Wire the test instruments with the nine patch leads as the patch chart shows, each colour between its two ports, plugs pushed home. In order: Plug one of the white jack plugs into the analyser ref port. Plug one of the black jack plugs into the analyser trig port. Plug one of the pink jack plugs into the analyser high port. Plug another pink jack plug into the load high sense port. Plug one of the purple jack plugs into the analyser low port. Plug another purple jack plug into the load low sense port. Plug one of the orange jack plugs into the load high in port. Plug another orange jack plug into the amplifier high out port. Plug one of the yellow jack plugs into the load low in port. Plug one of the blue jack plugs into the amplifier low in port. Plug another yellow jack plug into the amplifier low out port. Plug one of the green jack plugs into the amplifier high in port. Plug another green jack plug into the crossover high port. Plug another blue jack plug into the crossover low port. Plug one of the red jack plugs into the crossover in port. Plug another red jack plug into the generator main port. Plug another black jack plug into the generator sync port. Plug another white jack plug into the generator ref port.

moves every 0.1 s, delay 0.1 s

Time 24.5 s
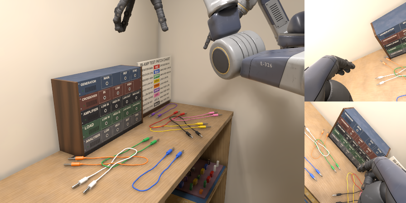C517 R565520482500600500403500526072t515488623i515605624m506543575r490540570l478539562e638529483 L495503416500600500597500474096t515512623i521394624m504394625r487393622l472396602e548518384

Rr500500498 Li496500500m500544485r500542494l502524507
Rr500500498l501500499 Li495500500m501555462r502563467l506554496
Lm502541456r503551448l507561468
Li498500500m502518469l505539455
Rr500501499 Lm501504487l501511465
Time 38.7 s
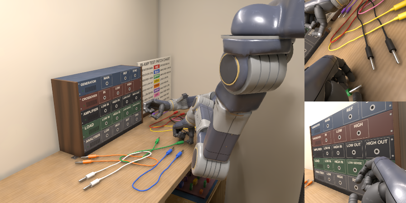C517 R495606533446549432421442521011t517528606i517565608m506543575r490540566l478539560e592579510 L537626498500600501553500415011t517472607i518434608m506457574r490460566l479461559e541592398

L500493498e485495504
L500482498e491496505
L494471495501501500500
L483465487503502500500
R499499492500501499500 L475463480505503499500
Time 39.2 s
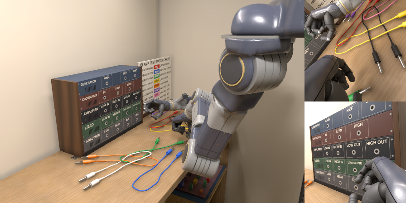C517 R495606533446549432421442521011t517528606i517565608m506543575r490540566l478539560e592579510 L535617497500600502552502414011t517472607i518434608m506457574r490460566l479461559e534591399

R495500482501503497500 L471465476506503499500
R491502470501504494500e518516482 L469466476506503499500
R487502460501506492500e520518478 L469465477506503499500
R485502454502507491500 L469465477506503500500
R485502452502507490500 L469466477506503500500
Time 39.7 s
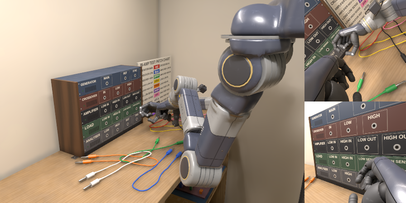C517 R490608519446555436418450526011t517528606i517565608m506543575r490540566l478539560e599586502 L518597485502599514547511412011t517472607i518434608m506457574r490460566l479461559e532593390

R484502451502508490500 L469466476506503499500
R483502451502508490500 L469465476507503499500
R484502452502507490500e503504490 L469466477506503499500
R484502452502507490500e499502494 L469466477506503499500
R484503452502507491500 L470465477506503500500
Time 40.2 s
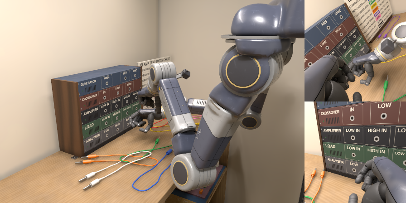C517 R481610493450568446414466537011t517528606i517565608m506543575r490540566l478539560e604592491 L501578473505596526542522412011t517472607i518434608m506457574r490460566l479461559e527592387

R484503451502507491500 L470466477506503500500e474490498
R484503451502508490500 L468468476506503499500e473489496
R484503453502508490500 L466472475506503499500e477489496
R484503453502508490500 L465484474507504499500
R484503454502508490500 L463503473507504499500
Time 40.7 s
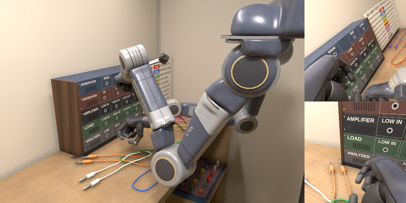C517 R472612466457578455414480547011t517528606i517565608m506543575r490540566l478539560e595594485 L482561460507593537537532413011t517472607i518434608m506457574r490460566l479461559e515587386

R484503454502508490500 L462516472507503499500
R483503453502508490500 L463521472507503499500
R484502453502508491500 L463523473506503499500
R485502454502507491500e452480488 L463524474506503499500
R487502460501506492500 L464524474506503500500
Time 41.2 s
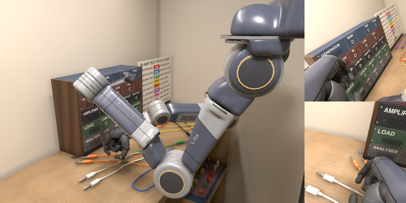C517 R463615441467587464420494559011t517528606i517565608m506543575r490540566l478539560e573589480 L461571445512587548532543415011t517472607i518434608m506457574r490460566l479461559e515588378

R490501470501505494500 L464523473506502500500
R495500482500503496500 L464523473506502500500
R499500493 L465523474506503500500
R501499499500500500500 L465523475506503500500
L465522476506503500500
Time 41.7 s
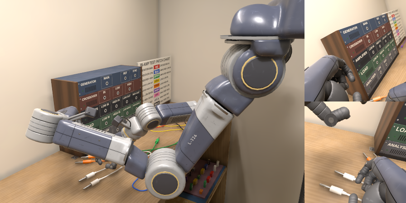C517 R459615429472590467423500564011t517528606i517565608m506543575r490540566l478539560e559582473 L440584430516580558527553420011t517472607i518434608m506457574r490460566l479461559e509585374

L470519479505503500500
L477515483503502500500
L487509490501500500500
L497503496500500500500
hold
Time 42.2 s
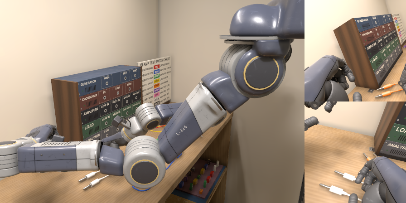C517 R459615429472590467423500564011t517528606i517565608m506543575r490540566l478539560e559582473 L427592421519575563525559423011t517472607i518434608m506457574r490460566l479461559e497575370

L502499501
hold
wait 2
R502499502 L503499502
hold
hold
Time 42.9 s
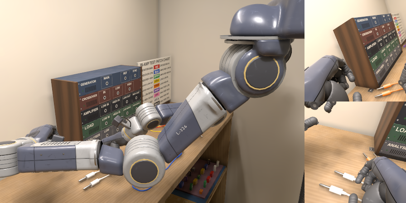C517 R459615429472590467423500564011t517528606i517565608m506543575r490540566l478539560e559582474 L427592421519575563525558423011t517472607i518434608m506457574r490460566l479461559e497575370

hold
R497505495 L502499500
R492511490500499500500
R489514486
R489516485500499501500
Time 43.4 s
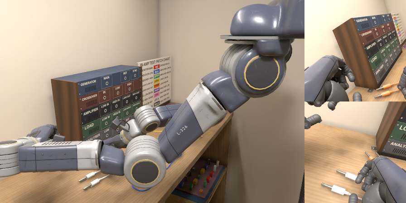C517 R457618427472590467423500564011t517528606i517565608m506543575r490540566l478539560e557581472 L427592422519575563525558423011t517472607i518434608m506457574r490460566l479461559e497575371

R492516489
R496514495499499500500
R500511499
R502509500
R502505500
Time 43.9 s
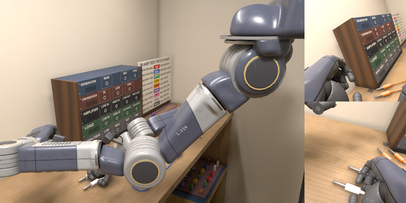C517 R453627422473590465422500562011t517528606i517565608m506543575r490540566l478539560e554579467 L427592422519575563525558423011t517472607i518434608m506457574r490460566l479461559e497575371

hold
hold
Rt500504500i500496500
Rt500505500
Ri501495500
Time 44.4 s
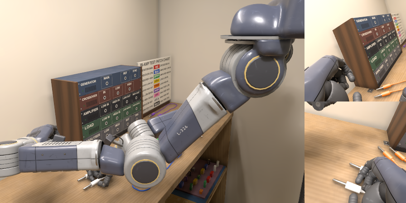C517 R453627422473590465422500562010t517529606i518565608m506543575r490540566l478539560e554579467 L427592422519575563525558423011t517472607i518434608m506457574r490460566l479461559e497575371

Ri501495500
hold
Rt500502500i500495500
Rt500503498i500495497m500500499r500500499l501501499
Rt501510495i502490494m500500497r500500497l501500497
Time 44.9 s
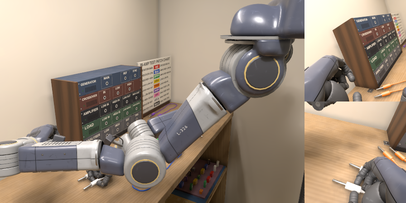C517 R453627422473590465422500562003t518533606i519559608m506543575r490540566l478539560e554579467 L427592422519575563525558423011t517472607i518434608m506457574r490460566l479461559e497575371

Rt502516491i503486490
Rt502515492i503487492m500500497r500500497l501500497
Rt501516492i502485492m500500497r500500497l501501497
Rm500500497r500500497
Ri503485492m500500497r500500497l500500498
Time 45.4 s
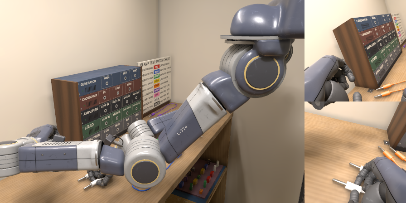C517 R453628422473590465422500562000t518535605i519557606m506543570r490540562l479539556e554579467 L427592422519575563525558423011t517472607i518434608m506457574r490460566l479461559e497575371

Rm500500497r500500497l500500498
R501499501 L502500502
R502489501t502516491m500500497r500501498l500501498 L507503511
R504478504500501500500 L514506521
R510473513498505500500t502512494i502488494m500500497r500501498l500501498e505502512 L520510531
